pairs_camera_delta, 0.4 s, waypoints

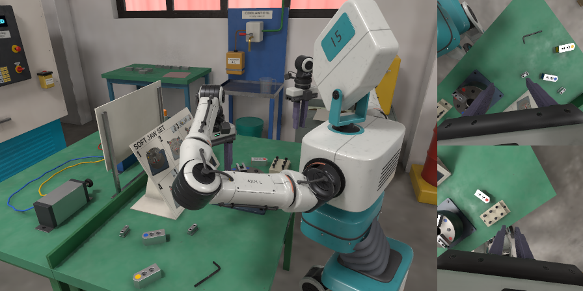R 342 -87 1346, 2 91 42, 90 -20 38, 24. L -13 99 970, 2 90 42, -84 25 -48, 88. Base. Camera 697, -2 -91 -42

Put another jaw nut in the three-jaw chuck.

R: position x=+49 y=-33 z=-1 rotation rx=+0.0 ry=+0.1 rz=-0.2 | L: position x=-48 y=+71 z=+19 rotation rx=+1.1 ry=+38.6 rz=+18.3 grip=-38 | base forward=+0 left=+0 turn_left=+0.0
